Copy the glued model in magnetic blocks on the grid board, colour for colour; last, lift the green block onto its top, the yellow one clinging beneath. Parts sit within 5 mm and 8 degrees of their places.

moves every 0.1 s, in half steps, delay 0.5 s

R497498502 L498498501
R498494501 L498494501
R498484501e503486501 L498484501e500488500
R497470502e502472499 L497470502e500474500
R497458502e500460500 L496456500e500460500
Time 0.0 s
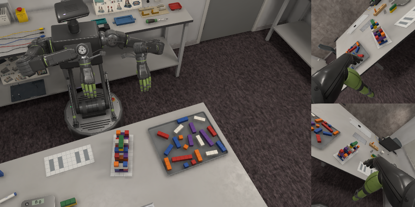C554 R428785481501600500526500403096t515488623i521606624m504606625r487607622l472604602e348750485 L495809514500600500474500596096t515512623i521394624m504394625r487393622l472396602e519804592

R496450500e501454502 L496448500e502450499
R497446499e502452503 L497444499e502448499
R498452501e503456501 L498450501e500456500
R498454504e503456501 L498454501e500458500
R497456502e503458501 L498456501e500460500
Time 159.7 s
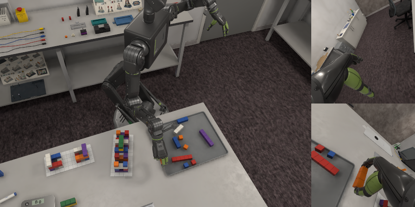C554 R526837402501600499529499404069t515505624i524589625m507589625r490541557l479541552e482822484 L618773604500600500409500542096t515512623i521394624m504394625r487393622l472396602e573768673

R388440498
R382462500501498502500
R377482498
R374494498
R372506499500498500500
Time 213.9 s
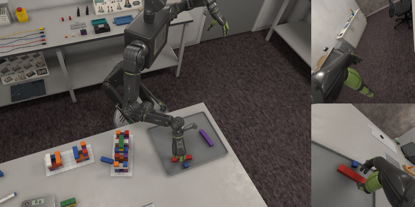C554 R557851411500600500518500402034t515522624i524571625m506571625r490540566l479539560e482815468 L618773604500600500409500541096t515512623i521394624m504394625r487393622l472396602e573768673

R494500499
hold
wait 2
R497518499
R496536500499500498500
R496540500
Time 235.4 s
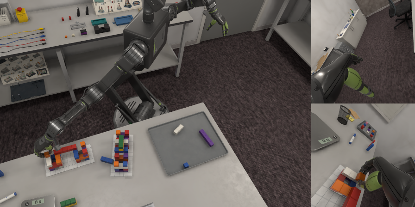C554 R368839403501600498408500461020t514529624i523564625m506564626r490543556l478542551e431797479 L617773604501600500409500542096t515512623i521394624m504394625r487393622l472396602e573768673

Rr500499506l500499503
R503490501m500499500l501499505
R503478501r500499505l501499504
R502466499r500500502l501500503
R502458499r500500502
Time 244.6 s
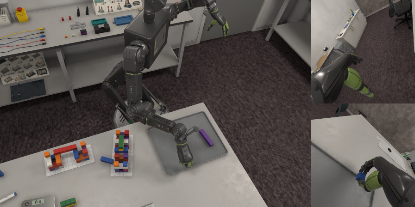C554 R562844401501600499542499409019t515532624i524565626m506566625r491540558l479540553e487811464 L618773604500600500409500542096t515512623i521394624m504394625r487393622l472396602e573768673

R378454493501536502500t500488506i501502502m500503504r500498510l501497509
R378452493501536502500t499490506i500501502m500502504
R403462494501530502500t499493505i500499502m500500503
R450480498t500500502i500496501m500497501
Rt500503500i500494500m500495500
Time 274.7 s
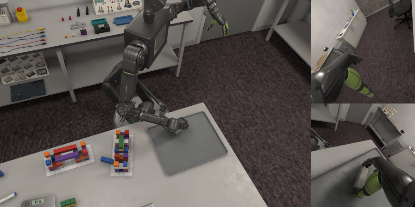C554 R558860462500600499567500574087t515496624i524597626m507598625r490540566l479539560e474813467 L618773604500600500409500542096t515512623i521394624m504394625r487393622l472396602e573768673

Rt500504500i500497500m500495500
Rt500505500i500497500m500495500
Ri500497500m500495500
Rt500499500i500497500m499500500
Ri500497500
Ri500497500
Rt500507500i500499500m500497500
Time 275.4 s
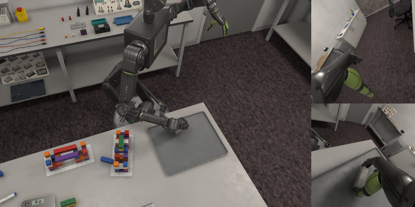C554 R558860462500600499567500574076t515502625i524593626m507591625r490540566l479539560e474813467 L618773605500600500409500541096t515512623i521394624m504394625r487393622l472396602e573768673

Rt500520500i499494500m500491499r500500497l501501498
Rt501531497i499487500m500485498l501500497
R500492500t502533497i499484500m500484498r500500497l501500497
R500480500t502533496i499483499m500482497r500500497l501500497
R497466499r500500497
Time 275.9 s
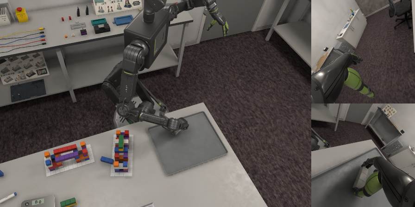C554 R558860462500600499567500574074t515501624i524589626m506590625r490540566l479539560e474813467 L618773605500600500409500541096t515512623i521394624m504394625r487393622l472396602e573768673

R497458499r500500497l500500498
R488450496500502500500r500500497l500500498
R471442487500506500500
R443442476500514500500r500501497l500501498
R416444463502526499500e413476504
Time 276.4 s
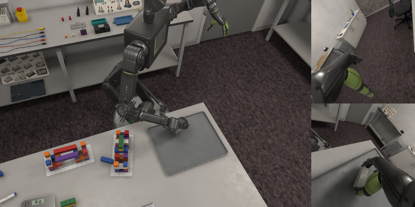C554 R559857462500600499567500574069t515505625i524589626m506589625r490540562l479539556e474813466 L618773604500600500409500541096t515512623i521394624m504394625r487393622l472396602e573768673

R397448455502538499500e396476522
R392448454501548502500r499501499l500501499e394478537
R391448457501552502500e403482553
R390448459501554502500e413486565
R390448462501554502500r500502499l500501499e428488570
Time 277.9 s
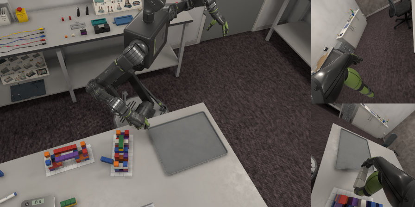C554 R491815439501600499598499481069t515505625i524589625m506589625r490543556l478542551e428801493 L617773605500600500409500541096t515512623i521394624m504394625r487393622l472396602e573768673

R374512491500550500500
R391534494501542502500
R418562497499530503500e522522536
R452574499499518503500
R483564499
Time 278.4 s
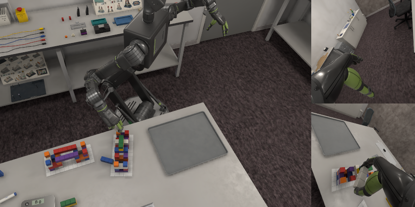C554 R458810434501600499577499437069t515505625i524589625m506589625r490543556l478542551e423798510 L617773605501600500409500542096t515512623i521394624m504394625r487393622l472396602e573768673

R497540499
R502518499
hold
hold
hold
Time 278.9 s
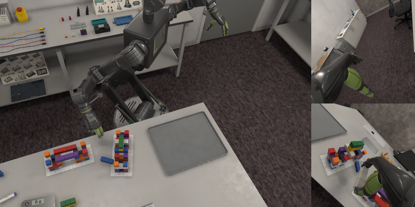C554 R435823434501600499556499417069t515505625i524589625m506589625r490543556l478542551e427801521 L617773605501600500409500541096t515512623i521394624m504394625r487393622l472396602e573768673

hold
hold
R506500499500502500500
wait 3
B501497497
B505487490
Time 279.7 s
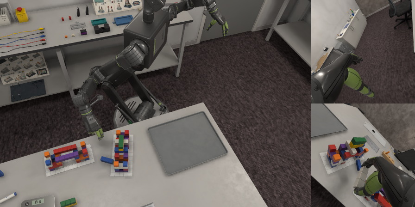C554 R435827434500600499556499417069t515505625i524589625m506589625r490543556l478542551e428803522 L617773605501600500409500542096t515512623i521394624m504394625r487393622l472396602e573768673

B510473479
B515460469
B518450462
B520445458
B520446458
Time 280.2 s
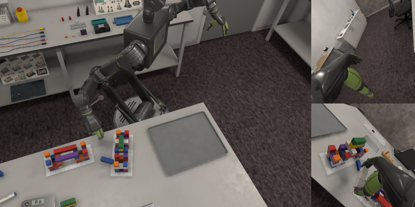C554 R435827434500600499555499417069t515505625i524589625m506589625r490543556l478542551e429803522 L617773604501600500409501542096t515512623i521394624m504394625r487393622l472396602e573768673

B518451461
B515459467
B510470476
B505484488
hold
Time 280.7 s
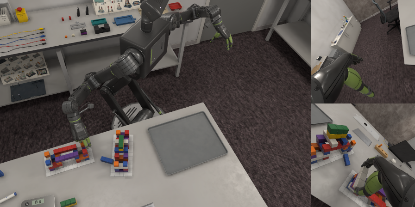C554 R418827418500600499545499411069t515505625i524589625m506589625r490543556l478542551e422803507 L619773566501600500415500552096t515512623i521394624m504394625r487393622l472396602e583767640

hold
hold
hold
hold
hold
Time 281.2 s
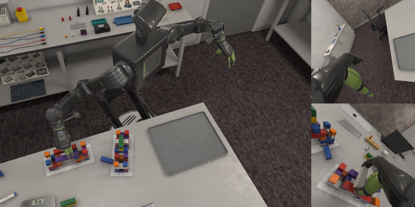C554 R401827406500600499535499406069t515505625i524589625m506589625r490543556l478542551e414803496 L616773532501600501421500561096t515512623i521394624m504394625r487393622l472396602e588769611

hold
hold
hold
hold
R498502501499498503500
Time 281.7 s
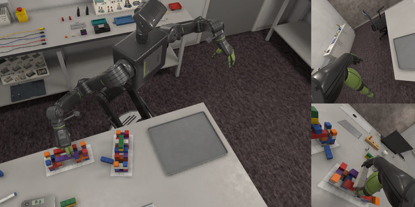C554 R401827408500600499535499406069t515505625i524589625m506589625r490543556l478542551e414803496 L616773534500600500421500561096t515512623i521394624m504394625r487393622l472396602e588768611

R493506504499498506500
R495518503t503533496m499483498
R498528501
R501528497
R501524497
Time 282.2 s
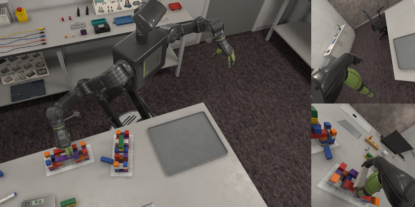C554 R401827408500600499535499406069t515505625i524589625m506589625r490543556l478542551e414803496 L616773534501600500420501561096t515512623i521394624m504394625r487393622l472396602e588768611

R502516499
R502508499
hold
R501500497t501534495
hold
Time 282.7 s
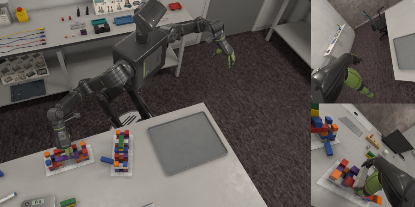C554 R400832408498600498536499407069t517504625i523589625m505588625r490543556l478542551e416804497 L616773534501600500421500561096t515512623i521394624m504394625r487393622l472396602e588768611

hold
R502500499t500525498i500488500m500487499
Rt500508500i500496500m500496500
Rt500499500i500501500m500501500
Rt500497500i500503500m500503500
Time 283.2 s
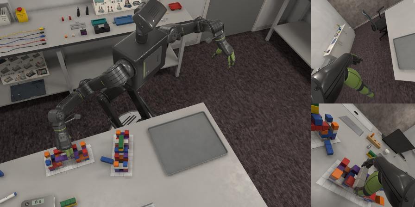C554 R400834408498600498536499407069t517505625i523589625m505588625r490543556l478542551e417805497 L616773534501600500421501561096t515512623i521394624m504394625r487393622l472396602e588768611

Rt500496500i500505500m500505500
Rt499495500i500506500m500506500r500498504l500498504
Rt499497500i500503500m501504500r500499503l500499503
Ri500501500r500498506l501498506
R501498497r500499504l501500503
R502486499r500500504l500500503
R502474499r500500502l500500502
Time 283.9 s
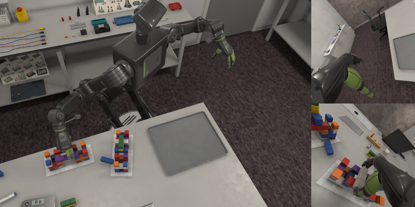C554 R400835408498600498536499407079t516500624i524594625m505593626r490543556l478542551e417805497 L616773534501600500421500561096t515512623i521394624m504394625r487393622l472396602e588768611

R502464499r500500502
R502460499r500500502
R502474499r500500502l500500501
Rr500499501
Rr500499501
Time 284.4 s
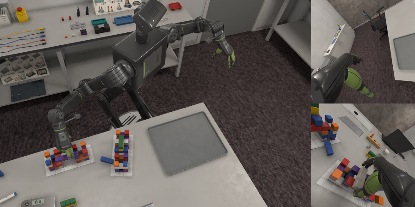C554 R400834408498600498536499407083t516498624i524596625m506596626r490541563l478540557e417805497 L616773534501600500421500561096t515512623i521394624m504394625r487393622l472396602e588768611

Rl501499501
R505498497500496500500t499506500i500494500m500494500
R520488497500484500500t499512500i500488500m500488500
R536480497500468500500t500512500i500488500m500488500
R547486497500448500500t500511500i500489500m500488500e480490479
R550494497497432499500t500510500i500488500m500488500e478490469
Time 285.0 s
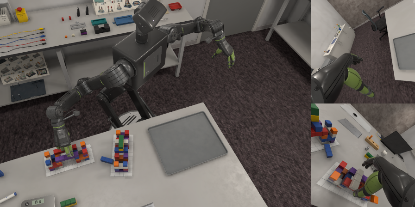C554 R400827409498600498536499407083t516498624i524596625m506596626r490540566l478540559e414802497 L616773534501600500421500561096t515512623i521394624m504394625r487393622l472396602e588768611

R549498496497424499500t500510500i500495500m500495500
R549498496499424498500t500503500i500495500m500495500
R549500496500424500500t500503500
R549500496500424500500m500497499
R549500496499424498500t501510498i500494499m500495498r500501498l500501498
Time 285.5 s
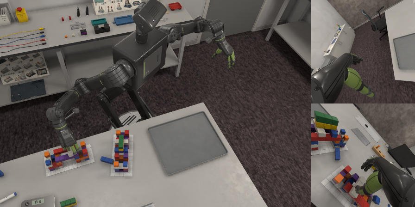C554 R408824408498600497562499422053t515512625i524580626m506580626r490540566l479539560e411800495 L616773534501600500421500561096t515512623i521394624m504394625r487393622l472396602e588768611

R549502496499424498500t500501500i500499500m501500500r500501500l500501500
R549504496499424498500t500499500i500501500m500502501
R549506496501424497500r500500501l500499501e482474433
R549510496501424497500e479464431
R547514497500426500500e488470430
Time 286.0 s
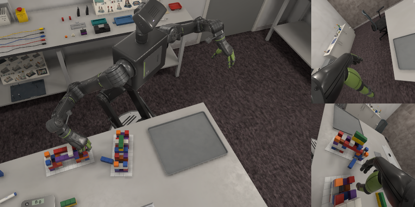C554 R421824407501600494598498482038t515520625i524573626m506572625r490540566l479539560e404796483 L616773534501600500421500561096t515512623i521394624m504394625r487393622l472396602e588768611

R545518496500426500500e494470426
R542522495501424497500e496460420
R536532497501424497500e503464421
R529542498502430499500e513478429
R520550497502450499500
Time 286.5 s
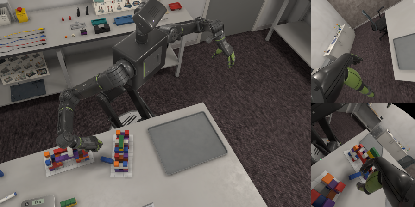C554 R435826406505600496586497551037t515521624i524572625m506573626r490541566l479539560e399790465 L616773534501600500421500561096t515512623i521394624m504394625r487393622l472396602e588768611

R511550498499470498500
R504530500
hold
R501498502500500500500
hold
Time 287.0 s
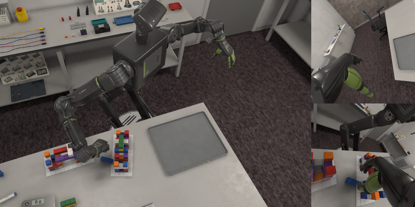C554 R444835406507600501535496594037t515521624i524572625m506573626r490541566l479539560e399782445 L616773534501600500421500561096t515512623i521394624m504394625r487393622l472396602e588768611

R501504502
R507534503498500504500
R510566505495500508500
R508572505
R504560502
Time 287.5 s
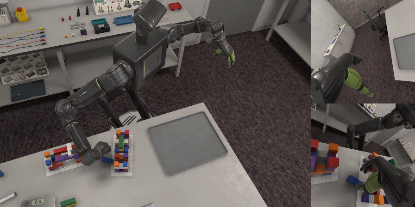C554 R445841406507600501527497596037t515521624i524572625m506573626r490541566l479539560e401782441 L616773534501600500421500561096t515512623i521394624m504394625r487393622l472396602e588768611

R503544501
R503530501
R500516500
R500504500
hold
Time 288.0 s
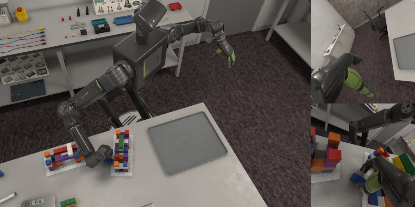C554 R446854406504600499527500596037t515521624i524572625m506573626r490541566l479539560e403785441 L616773534501600500421500561096t515512623i521394624m504394625r487393622l472396602e588768611

hold
hold
hold
hold
R499498503
hold
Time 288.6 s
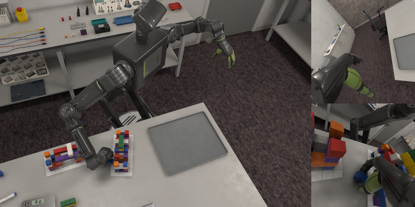C554 R447860406504600499527500596037t515521624i524572625m506573626r490541566l479539560e405788440 L616773534501600500421500561096t515512623i521394624m504394625r487393622l472396602e588768611

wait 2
Rt500505500i500495500m500495500
hold
Rt500505500i500495500m500494500
Rt500504500i500495500m500494500
Rt500503500i500495500m500494500
Rt500504500i500495500m500494500
Rt500504499i500498499m500497499
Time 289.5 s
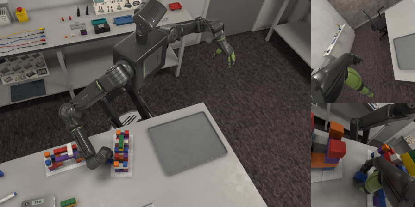C554 R447859407504600499527500596032t515523624i524570625m506570626r490541566l479539560e405788441 L616773534501600500421500561096t515512623i521394624m504394625r487393622l472396602e588768611

Rt501517495i499493497m500493496r500500497l500501498
Rt503528490i498488496m499488494l501500497
Rt503530488i498486495m499486493r500500497l501501497
R500492500t503530488i498485495m499485493r500500497l501501497
R500480500t503529489r500500497
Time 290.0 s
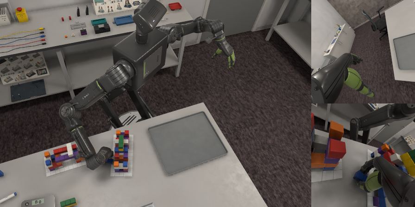C554 R447859407504600499527500596022t515526625i524564626m506563626r490541566l479539560e405788440 L616773534501600500421500561096t515512623i521394624m504394625r487393622l472396602e588768611

R500466500r500500497l500500498
R499458498r500500497l500500498
R497448499500510500500
R498436501500528500500r500501497l500501498
R498434501500548500500
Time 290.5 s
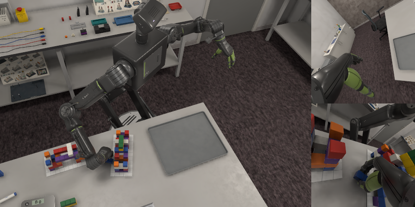C554 R447858407504600499527500596019t515529624i524564625m506563625r490541562l479540556e404788441 L616773534501600500421500561096t515512623i521394624m504394625r487393622l472396602e588768611

R498442501500562500500
R496452500501572502500r499501499l500501499
R493456500501574502500
R488460500502574499500
R487462498500574500500e494506570
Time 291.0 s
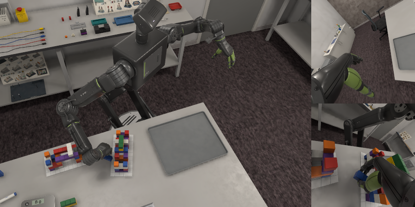C554 R446845406504600498540500592019t515529624i524563625m506563625r490541558l479541552e401784444 L616773534501600500421500561096t515512623i521394624m504394625r487393622l472396602e588768611

R482462497500574500500e505520570
R477466498500574500500e519534568
R472474496502574499500e519530566
R468478494500572500500e525532560
R464482494501572502500e535538556
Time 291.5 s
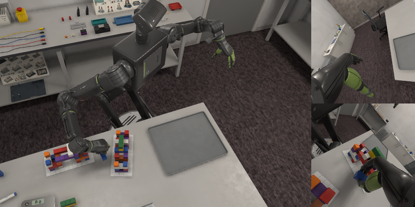C554 R444832407503600497588499547019t515529624i524563625m506563625r490542556l478542551e398787460 L616773534501600500420500561096t515512623i521394624m504394625r487393622l472396602e588768611

R464486494503574501500e533530553
R463488493502574499500e527518551
R461490494500574500500e525514548
R461490494501574502500e525514544
R461494494501572502500e526516535
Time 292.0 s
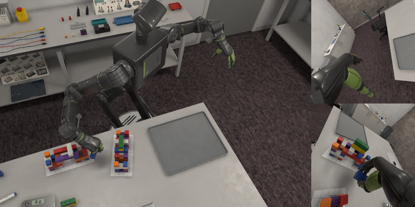C554 R437825406501600496599498487019t515529624i524563625m506563625r490542556l478542551e402794478 L616773534501600500421500561096t515512623i521394624m504394625r487393622l472396602e588768611

R461498494500574500500e530518529
R461500494500574500500e533522522
R458498493500574500500
R458498493502574499500
R460500492502574499500e517516497
